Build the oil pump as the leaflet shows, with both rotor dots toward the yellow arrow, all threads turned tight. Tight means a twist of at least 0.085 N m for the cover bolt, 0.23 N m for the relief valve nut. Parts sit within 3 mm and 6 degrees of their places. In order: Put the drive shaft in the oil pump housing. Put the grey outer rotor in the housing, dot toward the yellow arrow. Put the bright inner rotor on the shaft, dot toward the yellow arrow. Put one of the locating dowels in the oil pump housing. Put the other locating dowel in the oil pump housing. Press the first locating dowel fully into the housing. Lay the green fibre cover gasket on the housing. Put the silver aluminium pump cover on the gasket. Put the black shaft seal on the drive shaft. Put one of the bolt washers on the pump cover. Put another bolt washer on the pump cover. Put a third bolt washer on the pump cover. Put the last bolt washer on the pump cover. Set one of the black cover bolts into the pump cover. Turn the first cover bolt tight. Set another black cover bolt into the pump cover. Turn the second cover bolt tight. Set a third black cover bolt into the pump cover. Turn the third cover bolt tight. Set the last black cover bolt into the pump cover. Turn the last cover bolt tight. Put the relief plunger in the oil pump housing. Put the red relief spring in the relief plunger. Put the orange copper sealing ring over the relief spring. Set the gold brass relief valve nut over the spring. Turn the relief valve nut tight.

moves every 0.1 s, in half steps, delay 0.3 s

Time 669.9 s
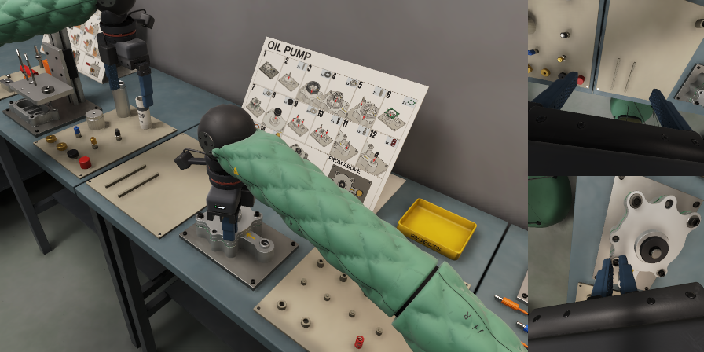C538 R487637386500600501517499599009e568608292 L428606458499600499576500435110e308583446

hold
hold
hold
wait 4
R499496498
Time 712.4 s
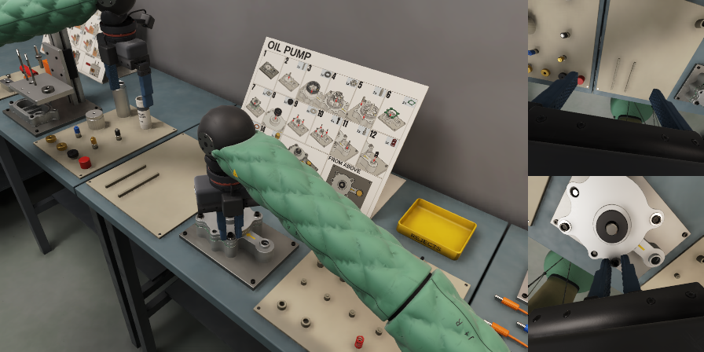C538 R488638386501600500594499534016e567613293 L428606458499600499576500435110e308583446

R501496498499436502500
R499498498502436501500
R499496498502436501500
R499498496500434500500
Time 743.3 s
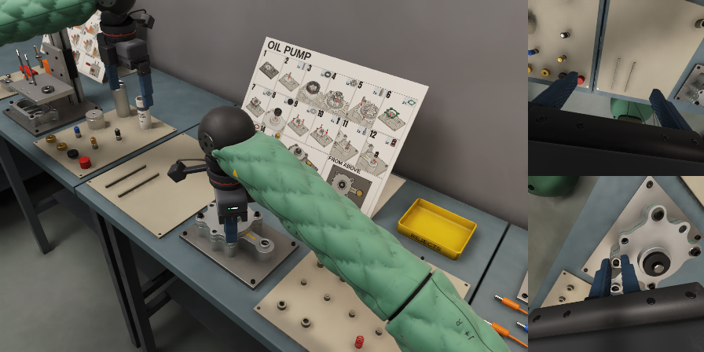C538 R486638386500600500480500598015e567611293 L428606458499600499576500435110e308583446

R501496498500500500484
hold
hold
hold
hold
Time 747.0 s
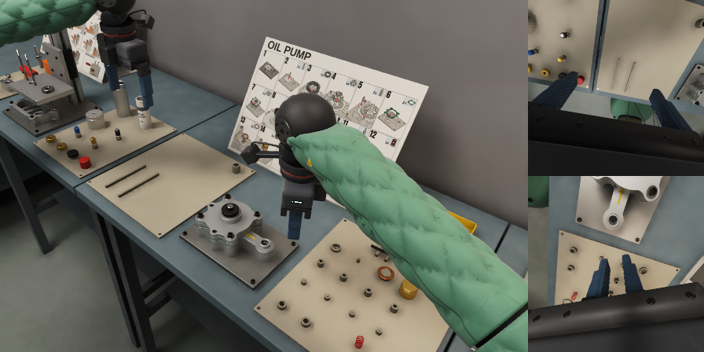C538 R520630381499600500517500599020e576598268 L428607458499600499576500435110e308584446

R593504481500524500500
R594500484501524498500
R595500482501524498500
R592498483501524498500
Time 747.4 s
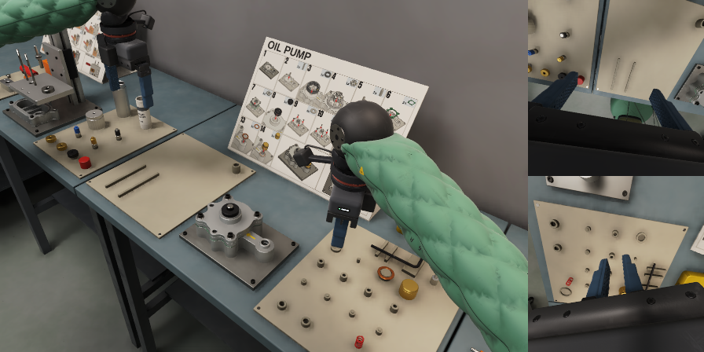C538 R540631377499600500534500594020e577598257 L428607458499600499576500435110e308584446

R590498482500524500500
R592498483500524500500
R595500482500526500500
R585504485501524498500e501498490
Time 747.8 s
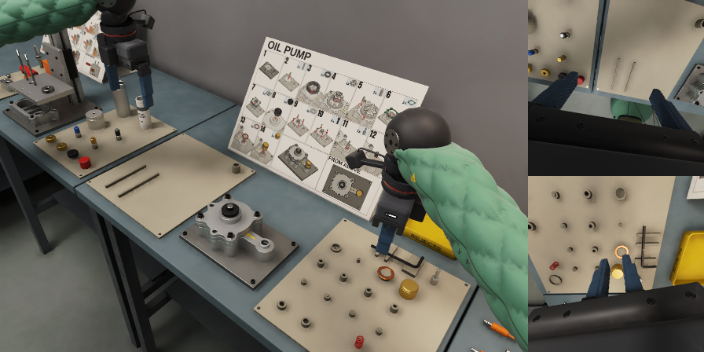C538 R559631374499600500550500587020e578598250 L428607458499600499576500435110e308584446

R568524488501516498500
R542542491501506498500
R524542495
R512528495
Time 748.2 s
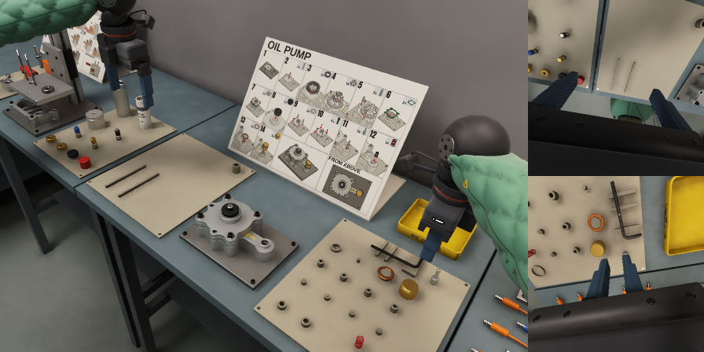C538 R577633371499600500563500578020e578598245 L428607458499600499576500435110e308584446

R503512497
hold
hold
hold
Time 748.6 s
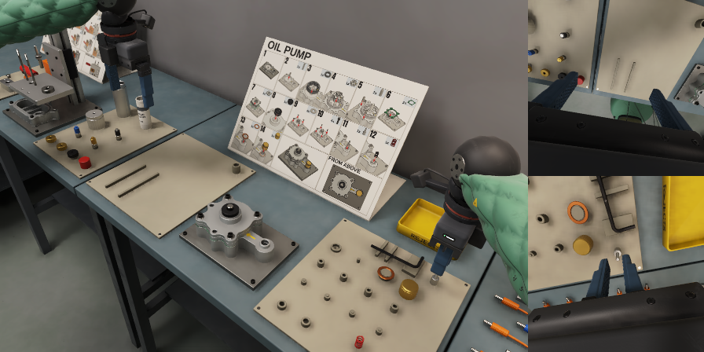C538 R580640371500600500563500578020e578601244 L429607458499600499576500435110e308584446

hold
hold
R498498499
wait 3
R500498500
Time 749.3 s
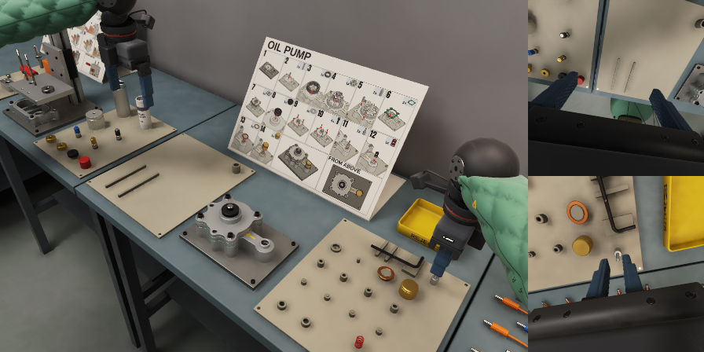C538 R580640371500600500563500578020e578601244 L428607458499600499576500435110e308584446

R500500500500502500500
R502502501
R502504501
R502504501
R501504498
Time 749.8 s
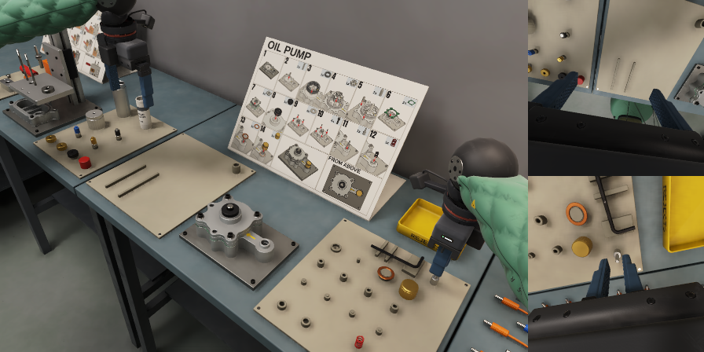C538 R580641371500600500564500577020e578601244 L428607458499600499576500435110e308584446

R499504498
R499504498
R501504498
R501502498
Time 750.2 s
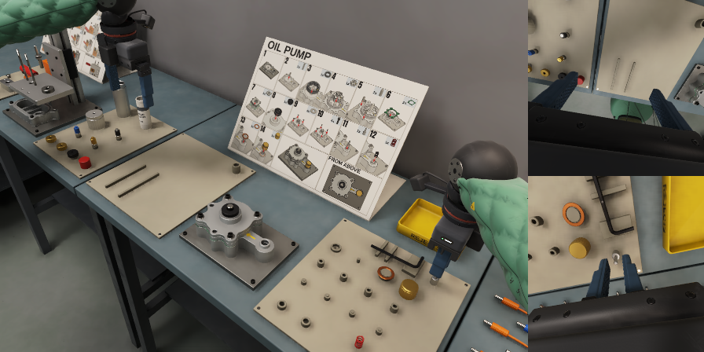C538 R581642371500600500564500577020e578601244 L428607458499600499576500435110e308584446

hold
R499498498502500501497
hold
R499498498500500500500
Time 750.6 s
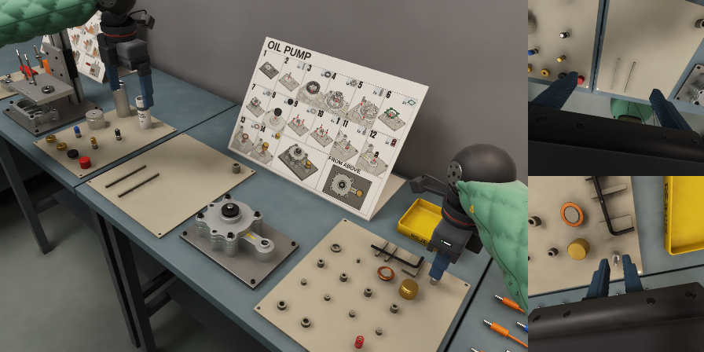C538 R581643371500600500564500577020e578602244 L428607458499600499576500435110e308584446

R498498499500500500497
hold
R501496498500500500497
hold
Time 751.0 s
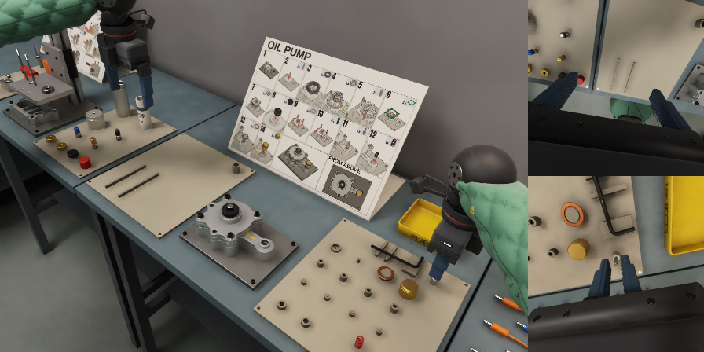C538 R581643371500600501564500577014e578602244 L428607458499600499576500435110e308584446

R499496498500500500497
hold
R499498498500500500497
hold
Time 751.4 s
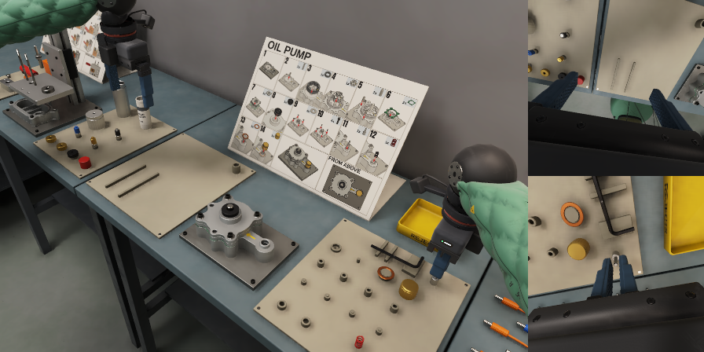C538 R581643371500600501564500577007e578602244 L428607458499600499576500435110e308584446

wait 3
R501498498500500500506
hold
hold
R501498498
hold
hold
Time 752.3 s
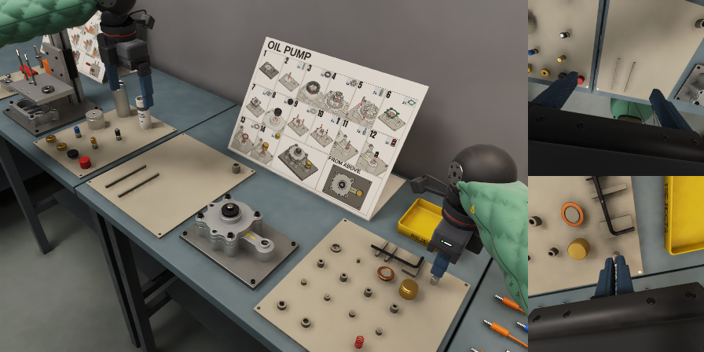C538 R581643371500600501564500577005e578602244 L428607458499600499576500435110e308584446

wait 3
R499494498
R499486498
R499472498
R498460499
R492446500
R480442503
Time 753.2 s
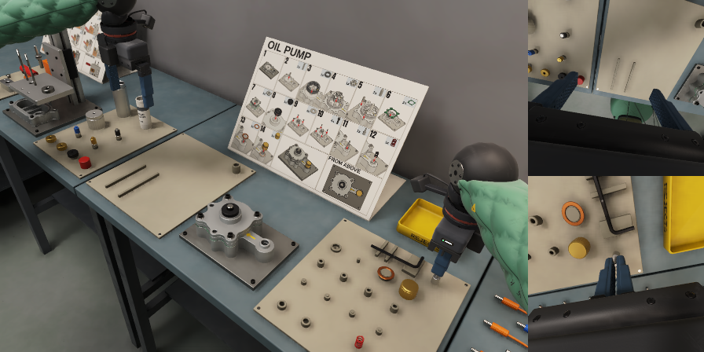C538 R581641371500600501564500577005e578601244 L429607458499600499576500435110e308584446

R457454506
R435474510
R424488511
R421492513e499498533
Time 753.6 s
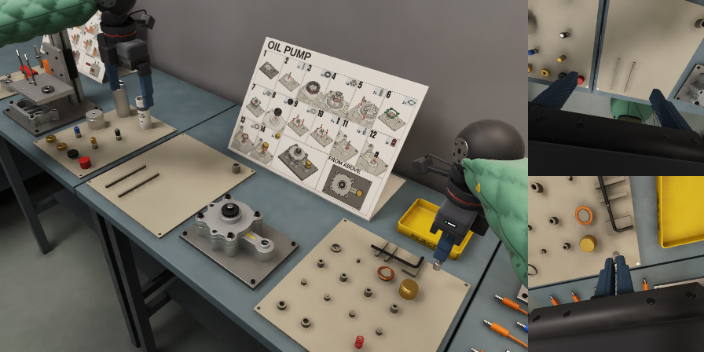C538 R577631372500600501564500577005e578598246 L428607458499600499576500435110e308584446

R421494515e498498535 Le510500503
R419494514
R419492514
R419494512
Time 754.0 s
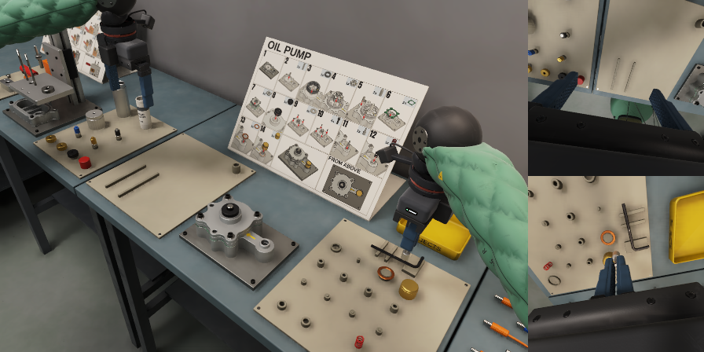C538 R561630375500600501564500577005e578597251 L428607458499600499576500435110e308585446

R419494512
R419494512
R419496512
R419496512
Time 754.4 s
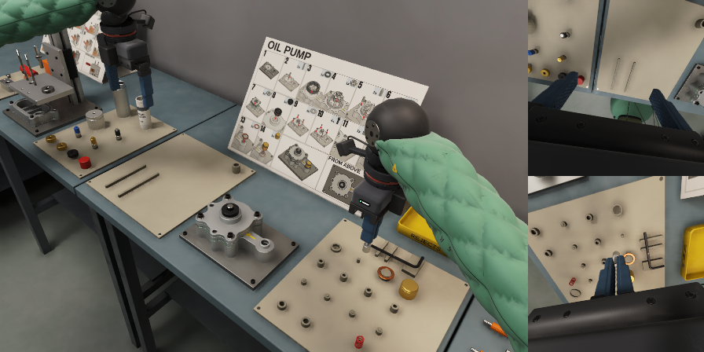C538 R544629378500600501564500577005e577597257 L428607458499600499576500435110e308584446

R419496514
R419496512e489498553
R419494512
R420494510
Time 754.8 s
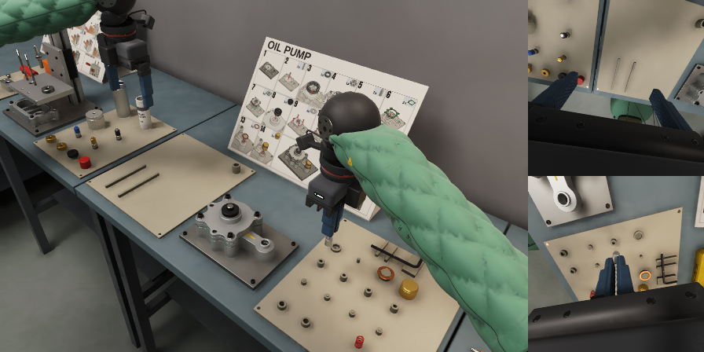C538 R527628381500600501564500577005e576597266 L428607458499600499576500435110e308584446

R424496509
R433496510
R450502506
R468512503
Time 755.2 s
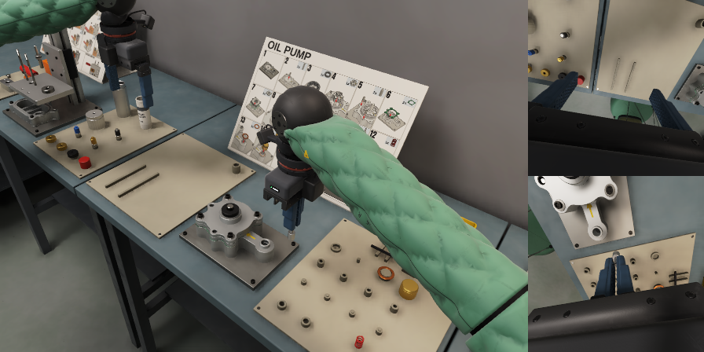C538 R511628384500600501564500577005e574596276 L428607458499600499576500435110e308583446

R486516498
R494512498
R501506498
R501500498
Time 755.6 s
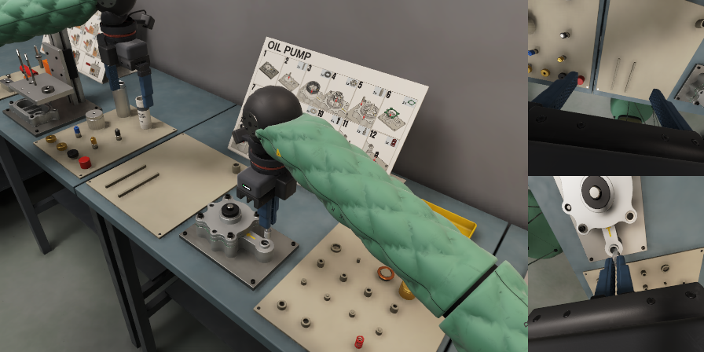C538 R504630386500600500564500577005e572597281 L428607458499600499576500435110e308583446

hold
hold
hold
hold
R499498496
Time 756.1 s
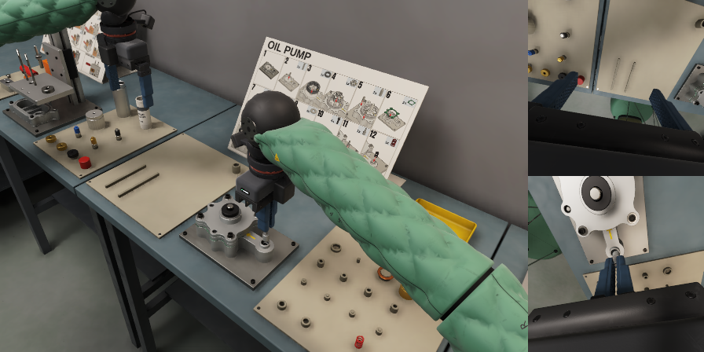C538 R503631386500600501564500577005e572597281 L428607458499600499576500435110e308583446

R499500496
R497504495
R497506495
R499506496
R501506496
R501506496
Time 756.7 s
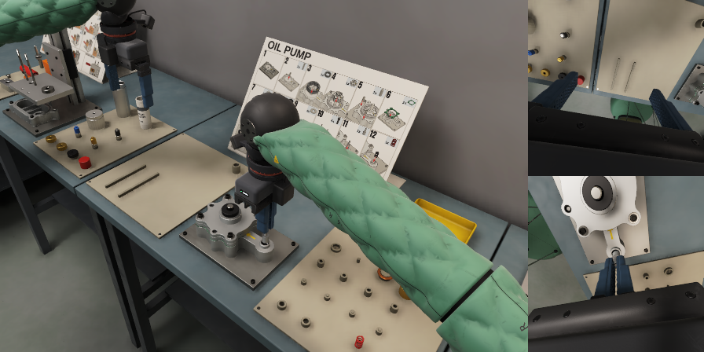C538 R503632385500600501564500577005e572598281 L428607458499600499576500435110e308583446

R501506498
R499506498
R499508498
R499508496
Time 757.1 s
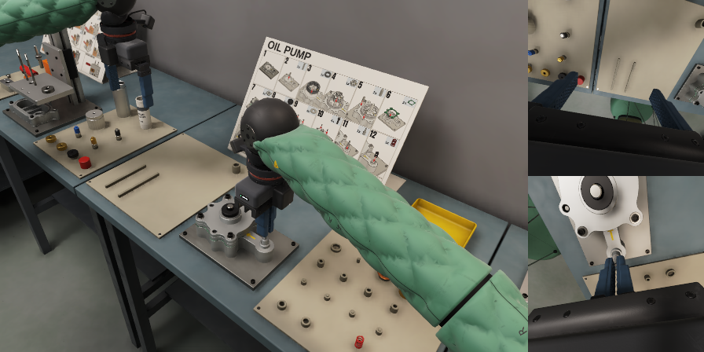C538 R503634385500600501564500577005e572599280 L428607458499600499576500435110e308583446

R501506496
R501506498
R501506498
R501508498
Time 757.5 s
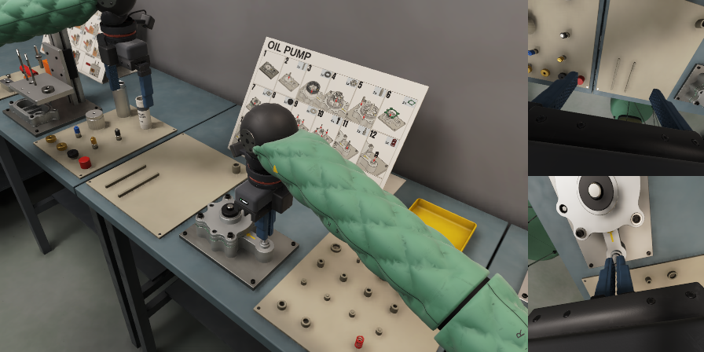C538 R503636385500600501564500577005e572600280 L428607458499600499576500435110e308583446

R501508496
R501508496
R501506498
R501506498
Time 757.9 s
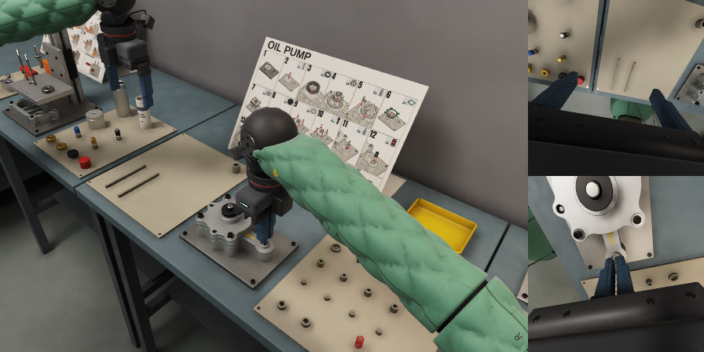C538 R503638385500600501564500577005e572601280 L428607458499600499576500435110e308583446

R501498498
hold
hold
hold
hold
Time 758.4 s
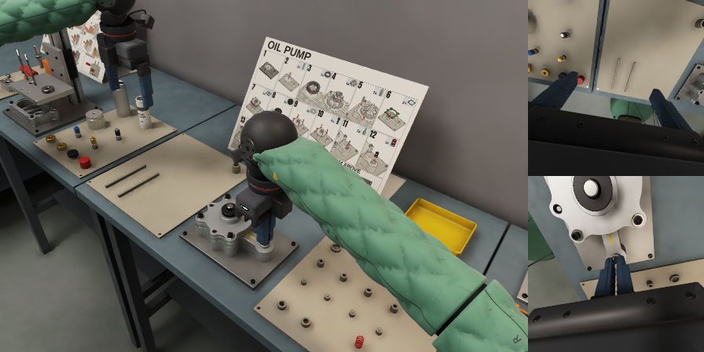C538 R503639385500600501564500577005e572602280 L428607458499600499576500435110e308583446

hold
hold
hold
R499500498
R499502498
R499504496
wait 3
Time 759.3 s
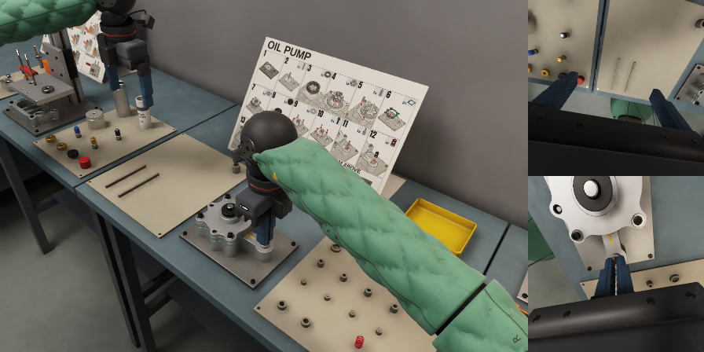C538 R503639385500600501564500577005e572602280 L428607458499600499576500435110e308583446

hold
hold
hold
R501502498
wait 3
